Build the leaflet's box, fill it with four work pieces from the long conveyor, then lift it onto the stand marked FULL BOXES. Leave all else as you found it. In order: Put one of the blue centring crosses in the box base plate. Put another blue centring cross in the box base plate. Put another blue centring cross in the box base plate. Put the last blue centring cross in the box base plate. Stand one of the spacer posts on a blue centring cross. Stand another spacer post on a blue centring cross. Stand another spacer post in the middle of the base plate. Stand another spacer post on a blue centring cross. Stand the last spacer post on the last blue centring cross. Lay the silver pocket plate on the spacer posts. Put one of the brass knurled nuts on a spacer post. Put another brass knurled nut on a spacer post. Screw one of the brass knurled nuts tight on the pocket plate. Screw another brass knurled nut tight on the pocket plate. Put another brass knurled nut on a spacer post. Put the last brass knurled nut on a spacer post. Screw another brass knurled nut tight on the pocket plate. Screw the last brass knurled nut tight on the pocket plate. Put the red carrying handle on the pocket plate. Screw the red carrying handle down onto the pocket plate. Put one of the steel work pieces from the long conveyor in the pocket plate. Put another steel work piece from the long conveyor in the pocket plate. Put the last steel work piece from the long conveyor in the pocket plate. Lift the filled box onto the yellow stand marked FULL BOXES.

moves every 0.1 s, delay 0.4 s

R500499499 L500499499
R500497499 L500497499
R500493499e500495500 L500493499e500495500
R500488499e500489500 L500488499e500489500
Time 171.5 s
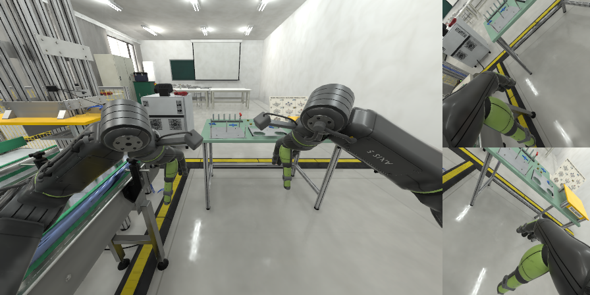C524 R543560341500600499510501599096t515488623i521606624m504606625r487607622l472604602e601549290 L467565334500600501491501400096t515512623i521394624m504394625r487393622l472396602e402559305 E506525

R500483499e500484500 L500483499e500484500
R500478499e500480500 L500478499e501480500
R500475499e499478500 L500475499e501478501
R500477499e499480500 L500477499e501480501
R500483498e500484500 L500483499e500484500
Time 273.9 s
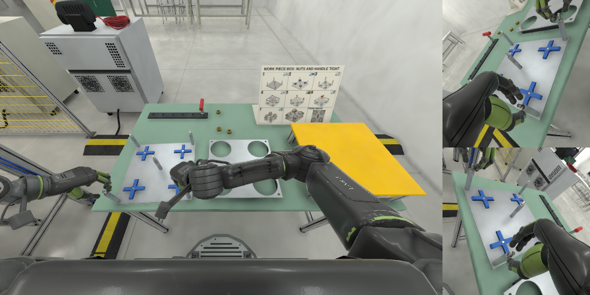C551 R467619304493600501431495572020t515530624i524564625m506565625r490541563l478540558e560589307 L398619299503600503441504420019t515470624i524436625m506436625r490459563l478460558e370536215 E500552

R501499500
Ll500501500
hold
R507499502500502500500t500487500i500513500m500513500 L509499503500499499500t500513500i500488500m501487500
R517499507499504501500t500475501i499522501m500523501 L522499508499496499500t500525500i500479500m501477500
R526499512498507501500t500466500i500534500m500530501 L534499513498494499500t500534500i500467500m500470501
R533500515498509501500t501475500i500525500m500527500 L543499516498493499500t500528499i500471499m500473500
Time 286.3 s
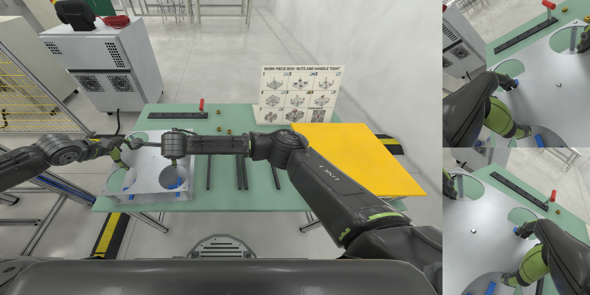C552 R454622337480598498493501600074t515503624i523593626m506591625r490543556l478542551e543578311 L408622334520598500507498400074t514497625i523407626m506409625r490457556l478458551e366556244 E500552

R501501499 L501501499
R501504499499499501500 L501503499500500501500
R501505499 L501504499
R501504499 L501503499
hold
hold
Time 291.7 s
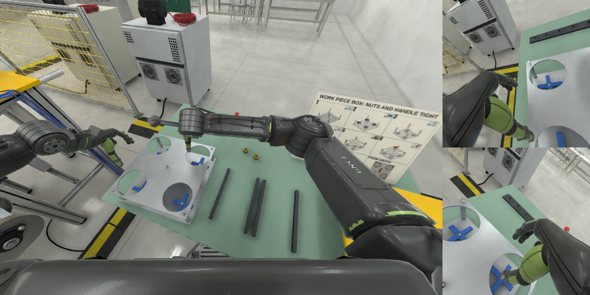C552 R470612349483598499499501600058t515510625i524583626m506583626r490540566l479539560e554570314 L407611334520598499507498400090t515506625i523401626m506401625r490460566l479461560e365553243 E500552

R545499530500506497500i500497499m500497499
R544499530500505497500i500499500m500499500e519493497
R544499530500505497500
R544499530500505497500
R545500530500506497500
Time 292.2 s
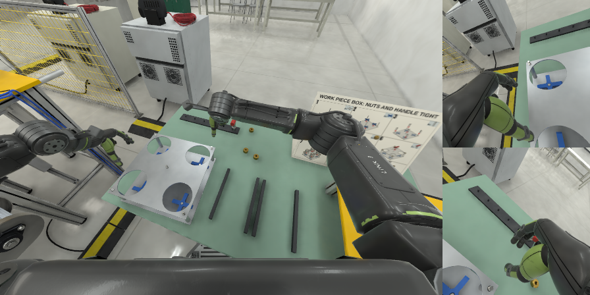C552 R494612366488599500509502600038t515520625i524573626m507573626r490540566l479539560e569567314 L407611334520598499507498400090t515506625i523401626m506401625r490460566l479461560e365553242 E500552

R544502529501506497500
R544507529500505497500
R542514528500505497500e502501499
R539522526500505498500
R532531521500504498500
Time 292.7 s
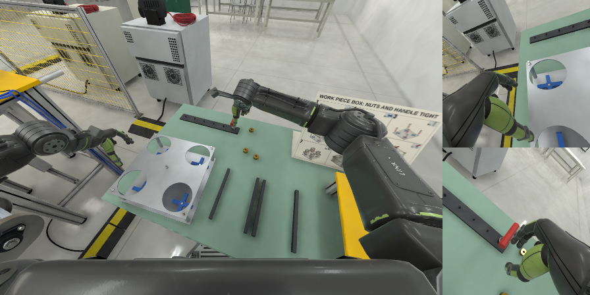C552 R518612383494600500519501598036t515522625i524572626m507572626r490540566l479539560e577564312 L407611334520598499507498400090t515506625i523401626m506401625r490460566l479461560e365553242 E500552

R524539516
R514539509501501499500
R507533503 L503498500t500496500i500505500m500506500
R502519500 L515498502500504501500t500490500i500511500m500512500
R500506499 L530498506500508501500t500490500m500512500
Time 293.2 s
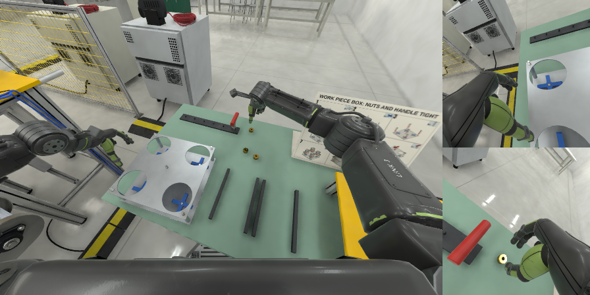C552 R538624397498600499527501596036t515522625i524572626m507572626r490540566l479539560e578567311 L407611334519598499507498400090t515506625i523401626m506401625r490460566l479461560e365553242 E500552

L542499509501510502500t500491499i500509499m500512500
L549499510501512502500t500491500i500510500m500512500
L552499511501513502500t500490500i500511500m500512500
L552498511501513502500t500490500i500512500m500505500
L552498511501512502500t500491500i500505500m500505500
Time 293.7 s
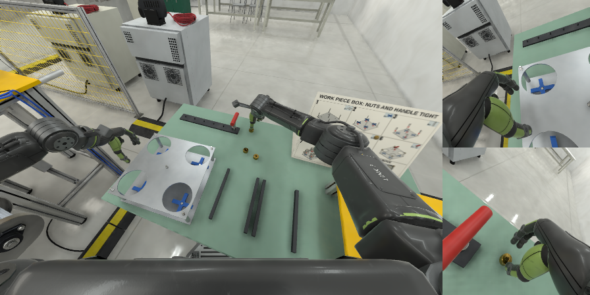C552 R541636399498600500528500596036t515522625i524572626m507572626r490540566l479539560e575574310 L415611336518598498500498400069t515496625i523411626m506413625r490460566l479461560e366558246 E500552

L551499511501512502500t500502500i500501500m500501500
L551499510501513502500t500497499i500503499m500505499l500500499
L551499510501513502500t500496500i500503500m500501500e530513539
L552499511502513502500t500495500i500502500m500502500e532510538
L552498511502513502500m500499500
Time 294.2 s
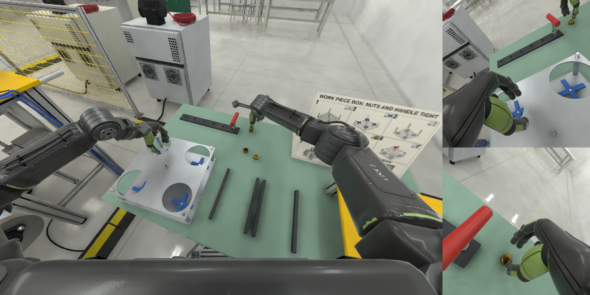C552 R540636399499600500528500596036t515522625i524572626m507572626r490540566l479539560e574574310 L443611343514599495477499403041t515482625i523426626m506426626r490460566l479461560e374574266 E500552

L551498510502512502500
L551498510502512502500
L551499510502513501500
L551499510502513501500
L550500510502512501500
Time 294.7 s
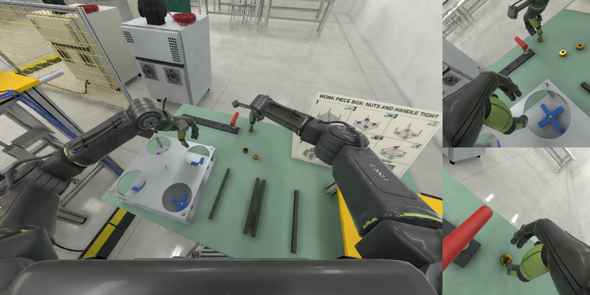C552 R540636399499600500528500596036t515522625i524572626m507572626r490540566l479539560e574574310 L472611350508600495452499412037t515479625i523428625m506428625r490460566l479461559e395582290 E500552

L550500510502512501500
L550503510503512501500
L549507510503512501500
L547515509502512501500e542498510
L543522509502511500500e540501506
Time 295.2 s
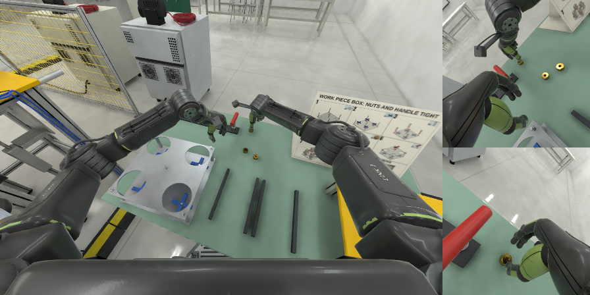C552 R540636399498600500528500596036t515522625i524572626m507572626r490540566l479539560e574574310 L497612355504600496434499425037t515479625i523428625m506427625r490460566l479461559e412583302 E500552

L534532507502508500500e534508500
L525539504502506500500e528513496
L514538502502504499500e519514494
L505532501
L500519500
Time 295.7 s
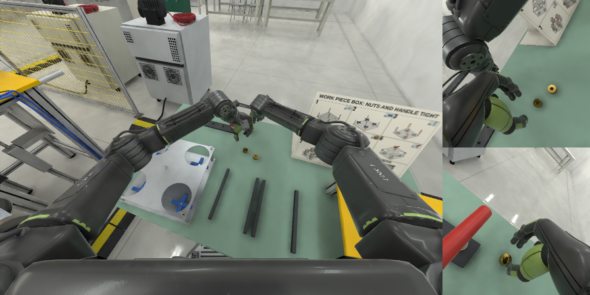C552 R540636399498600500528500596036t515522625i524572626m507572626r490540566l479539560e574574310 L524622361500600498419499442037t515479625i523428625m506427625r490460566l479461559e439583309 E500552

L499507499
hold
hold
hold
hold
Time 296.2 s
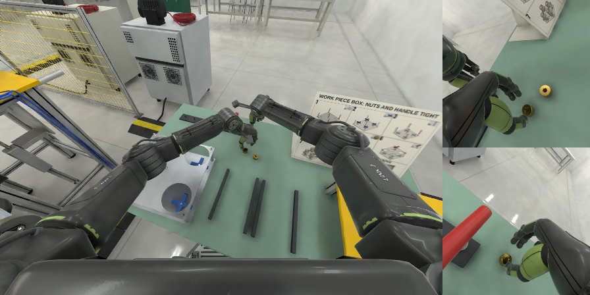C552 R540636399498600500528500596036t515522625i524572626m507572626r490540566l479539560e574574310 L528636363501600500417501445037t515479625i523428625m506427625r490460566l479461559e445588307 E500552

L498498499
R498498499 L497498499
L497498499
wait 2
R500507496500501500500 L499508497
R501515494 L499517495500501501500
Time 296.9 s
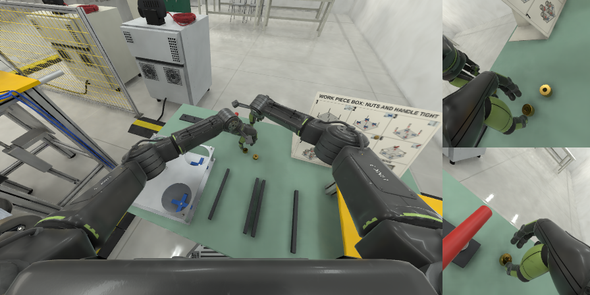C552 R540636399498600500528500596036t515522625i524572626m507572626r490540566l479539560e574574310 L528636363501600500417501445037t515479625i523428625m506427625r490460566l479461559e444588307 E500552

R500517495 L499518495
R500512497 L500512498501500500500
R499506498500500499500 L500506499
hold
hold
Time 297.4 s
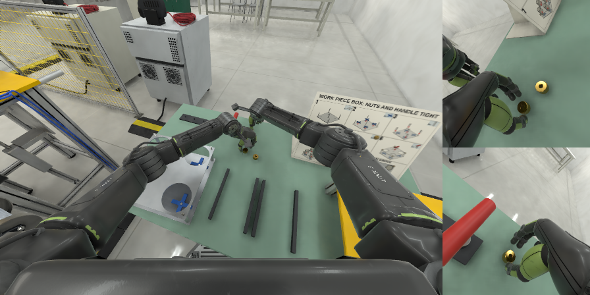C552 R540640398498600500529501596036t515522625i524572626m507572626r490540566l479539560e574576309 L527641362500600500416500445037t515479625i523428625m506427625r490460566l479461559e445590306 E500552

Rt500506500i500493500m500493500 Lt500493500i500506500m500505500
Rt501503499i500498499m500498499 Lt500488500i500511500m500512500
Rt501512498i499493499m500494498r500500498l500500499 Lt500497500i500503500m500503500
Rt500504500i500495500m500495500r499500500l501500500 Lt501491498i500504499m500504499r500500499
Ri500497501m500496501r500500501 Lt501483494i499507497m500506497r500500497l500499498
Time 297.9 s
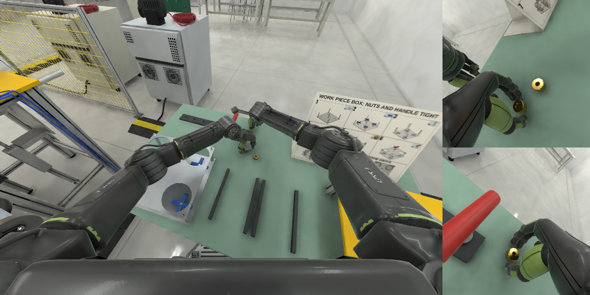C552 R540643397499600500529500596035t515522625i524572626m507572626r490540566l479539560e572577309 L528644362500600500416500445036t515479625i523428625m506427625r490460566l479461559e445592305 E500552

Rt500496501m500501501r500500501 Lt503473490i499514496m499513495l501500497
Rt501509497i499496498m500497498r500500499l500500499 Lt503474490i498515496m499513495r500500497l501500497
Rt502519494i499491497m499492496r500500497l500500497 Li498515495r500500497l501499498
Rt502522493i499489497m499489496 Lt502476490i498513495r500500497l500500498
Ri499489497r500500497l501500497 Lt502477491i498512496r500500497l500500498
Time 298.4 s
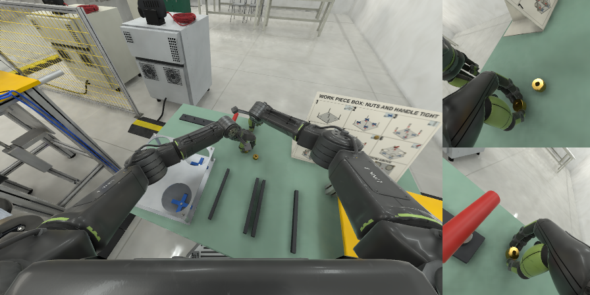C552 R540643397499600500529500596021t515529624i524565626m507565626r490540566l479539559e572577309 L528644362500600500416500445017t515467623i523436625m506435625r490460564l479461558e445592305 E500552

R499497499r500500497 L499498499t502479492i498511496m500510496r500500497l500500498
R499494499t501516495i498491497m500491497l501500498 L499494499t502481493i498510497l500499498
R499488499t501514495m500492497r500500497l500500498e501492502 L499489499t502482494m500509497r499499498l500499498
R500482498i498492497m500493497l500500498 L499482499t501483494i498509497
R500476498t500513496r500501497l500500498 L499476499t501484494r500499499l500499499
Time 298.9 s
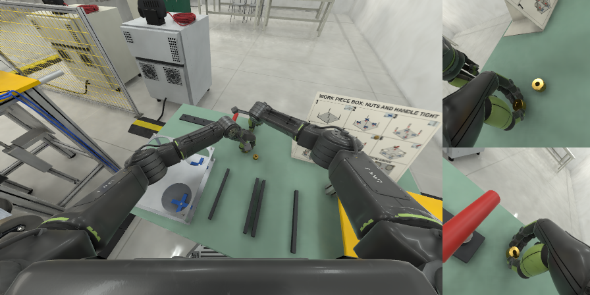C552 R540643397499600500529500596016t516532623i524563625m506563625r490540562l479539556e572577309 L528644362500600500416500445015t515467624i524437625m506436624r491460559l479460554e445592305 E500552

R500470499t501515495l500501498 L499470499t501484495m500508497r500498499l500499499
R499464499t501517494i498491497m500492497r500501498 L499466499t501485495i498508497
R499458499t502520493i498490497m500491496r500501499l500501499 L499459499
R500455499r499501499l500501499 L499454498r500499499
R499459499i499489497r499501499e502479504 L499459498e499479509
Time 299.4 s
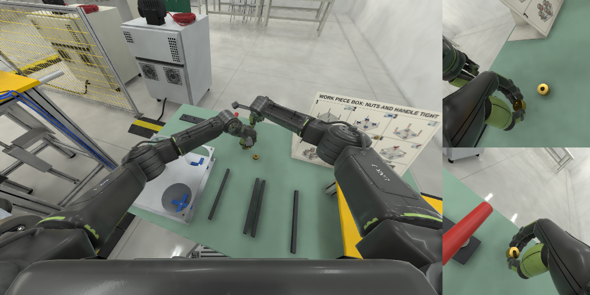C552 R540635397499600500529500596016t515532624i524563625m506563625r490540558l479540553e575574309 L528635362500600501416501445016t515467624i524437625m506436625r490459557l478459552e444589306 E500552

R499467499r500501499l500501499 L499468499t501483494i499509497m500508496
R499482499 L499482499
R499493499t501519494r500501499
Lt501482493i498510497m500509496
Rt502517494i498491497m500492497 Lt502481493
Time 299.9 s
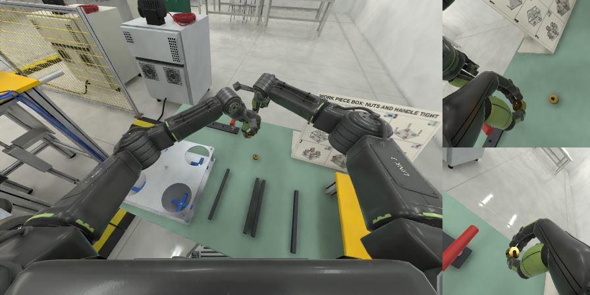C552 R540614397499600500529500596016t515532623i524562625m506563625r490542556l478541551e579564311 L528614361500600501416501445016t515467624i523437625m506436625r490457556l478459551e442580310 E500552

Rt502516495i498492497m500493497 L497499499500499500500
Rt502515495 L484499499500492500500t502480493i498511497m500510496
L469499500500484500500
L456499501500477500500
L449499502500473500500
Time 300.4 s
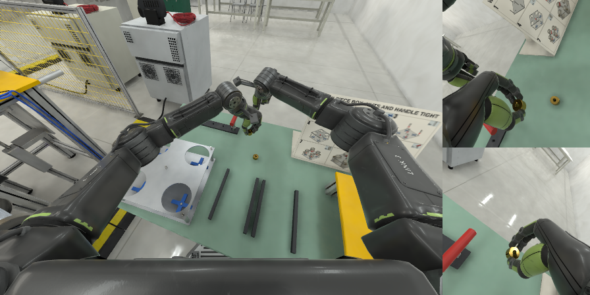C552 R540611397499600500529501596016t515532624i524562625m506563625r490543556l478542551e579562311 L528612361500600500417501445016t515467623i523437625m506436624r490457556l478459551e442578311 E500552

L447499502500472500500t501482494i499510497m500509497
R500499498 L447499502500471500500
L447499502500471500500
Rt503516495 L447499502500471501500e474500490
L447499502500471501500t501484495i498509497m500508497e476498491
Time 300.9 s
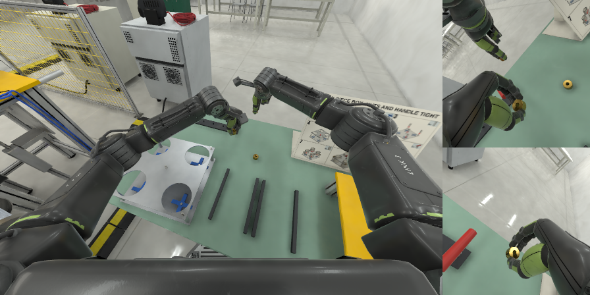C552 R540611397499600500529500596016t515532624i524562625m506563625r490543556l478542551e579562311 L508612363501600501442501418016t515467624i523437625m506436624r490457556l478459551e429581308 E500552

L447499502500471501500
L447500502500471501500i498508497
L447499503500471501500t501484495m500507497
L447499503499471501500
L448499502499472501500
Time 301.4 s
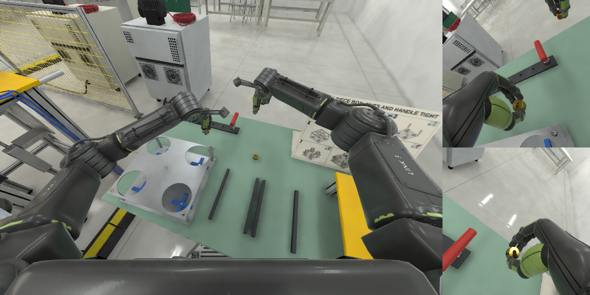C552 R540611397499600500529500596016t515532624i524562625m506563625r490543556l478542551e579562311 L479612364501600502493502400016t515468624i524437625m506436625r490457556l478459551e413582302 E500552

L448499502500471501500e488496494
L448499502500471502500
L448498503500472502500
L450499502499473501500
L459499501499477501500
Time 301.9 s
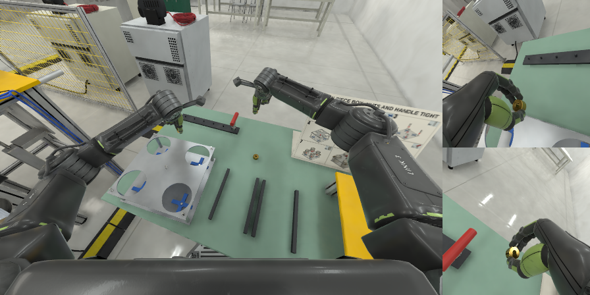C552 R540611397499600500529500596016t515532624i524563625m506563625r490543556l478542551e579562311 L451612366499600501546502411016t515468624i523437625m506436625r490457556l478459551e404583297 E500552

R499498498500499500500 L468499501500482501500
R493499492500492500500 L483498500500490501500
R487499485500483500500 L495499499
R481499479500475501500 L501498499
R477499476500471501500
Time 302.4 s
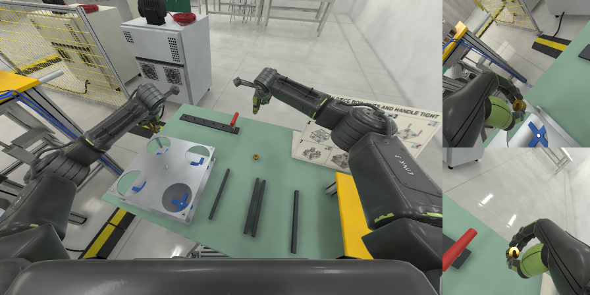C552 R540611397499600500529500596016t515532624i524563625m506563625r490543556l478542551e580562311 L425612367498600500582502443016t515468624i523437625m506436625r490457556l478459551e399582294 E500552

R475499474500469501500
R474499474500468501500e510502495
R475499474500468501500e507500497
R475499474500468501500
R475499474500469501500
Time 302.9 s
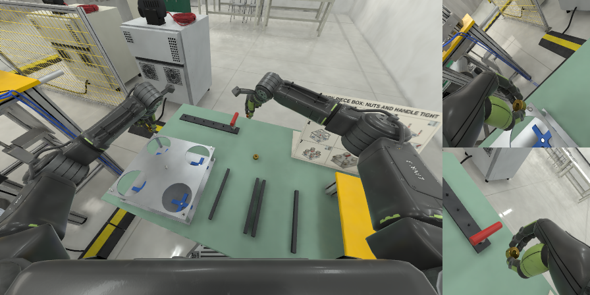C552 R530611388499600500489500599016t516532624i524563625m506563625r490543556l478542551e586563308 L422612367497600500585502447016t515468624i523437625m506436625r490457556l478459551e399582294 E500552

R474499474500469501500
R475499475500468500500t501517495i498491497
R474499474500468500500
R475499474500469501500
R475499474500468501500
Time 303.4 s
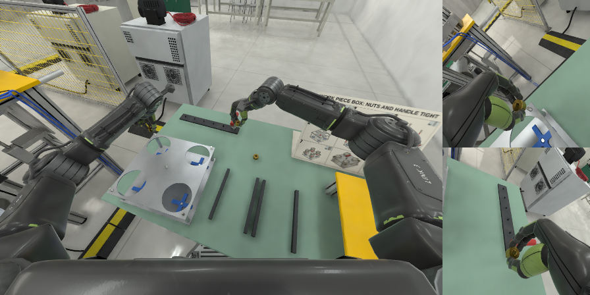C552 R515611373498600500431499572016t516532624i524563625m506563625r490543556l478542551e590565306 L422612367497600500585502447016t515468624i523437625m506436625r490457556l478459551e399581294 E500552

R475499474500468501500
R475499474500468500500t502515495m500493498
R476499475500469500500e474501509
R476499476500470501500
R480499480500475501500
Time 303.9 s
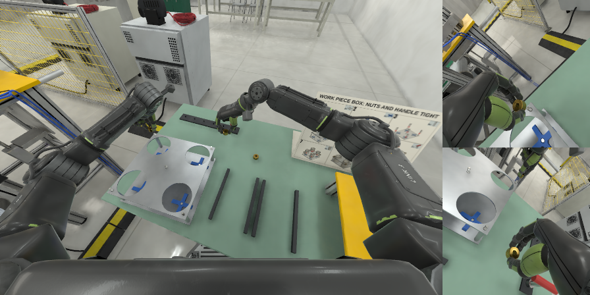C552 R502611361498600500404498526016t515532624i524563625m506563625r490543556l478542551e585568308 L422612367497600500585502447016t515468624i523437625m506436625r490457556l478459551e399581294 E500552

R485499484500481500500t501514495i498492497m500494497
R493498491500490500500
Li499509497m500508496
Rt502517494i499491497m500493497
Rt502519493i499490497m500492497
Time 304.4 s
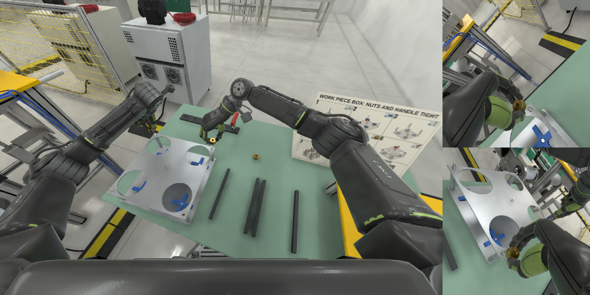C552 R490612349498600499403497474016t515532624i524563625m506563625r490543556l478542551e572570312 L422612367497600500585502447016t515468624i523437625m506436625r490457556l478459551e399581294 E500552

Rt502520493i498489497m500491497 Lt501483494
hold
R501499499 L502499499
R502500499t502518493 Lt502482494i498509497
hold
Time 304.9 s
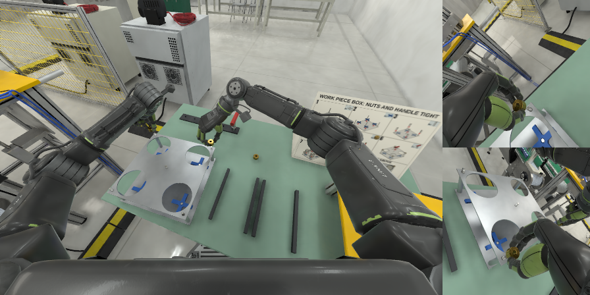C552 R489612348498600499405497469016t515532623i524563625m506563625r490543556l478542551e569570312 L422612367497600500585502447016t515468624i524438625m506437624r490457556l478459551e399581294 E500552

Rt502517495i499490497m500492497 Lm500509497
R501498499 L501498499
Li498510497
R501501499t502516495 L501501499501500499500
R501507499500500501500t502515495i498491497m500493497 L501506499502500499500e498502497
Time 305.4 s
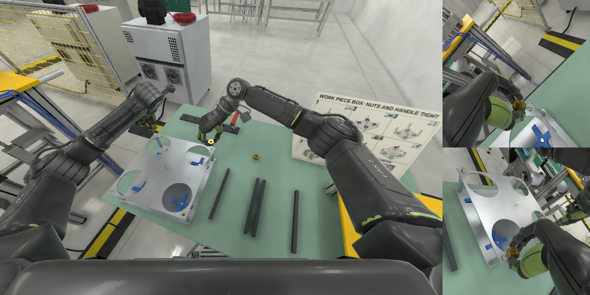C552 R489612348498600499405497469016t515532623i523563625m506563625r490543556l478542551e569570312 L422612367497600500585502447016t515468624i523438625m506436624r490457556l478459551e399582295 E500552

R501510499500500502500t502514495 L501510500503500499500e498504496
R501508499t502513496i498492497m500494498 L501510500502500499500e499504497
R501506498501500501500 L501507499501500499500
R501504498t502515495 L501504499t501483494i499509497m501508497
R502503499t502516495i499491497m500493497 L501502499501500500500
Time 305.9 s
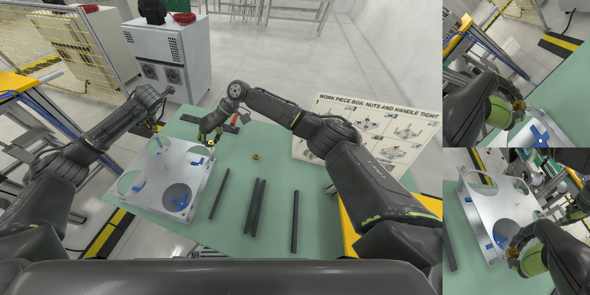C552 R489614348497600499405497469016t515532624i524563625m506563625r490543556l478542551e569571312 L422614367498600501585502447016t515468624i523437625m506436624r490457556l478459551e399582294 E500552

R502503500 L501503499
R501504499 L501504499
R500505498t502517494 L501505499
R501504498 L501503499
hold
